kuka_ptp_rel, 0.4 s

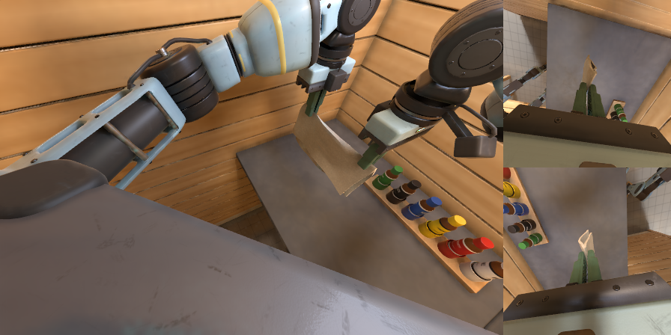R joints 119 34 -80 108 99 -101 30, 449 -129 1059, 0 0 -100, -71 70 0, 5. L joints 114 1 -70 57 80 -107 99, 584 5 1059, 0 0 -100, 71 -71 0, 5. Torso joints 435. Base. Head 20 54. Camera 166 25 1336, 55 20 -81, 34 -94 0

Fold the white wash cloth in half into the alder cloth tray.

R: PTP_REL {A1 0.70, A2 0.55, A3 0.75, A4 0.19, A5 0.98, A6 -0.90, A7 -0.10}
R: GRIP(0.0)
L: PTP_REL {A1 0.79, A2 -0.81, A3 0.43, A4 -0.62, A5 0.24, A6 -0.70, A7 0.31}
L: GRIP(4.2)
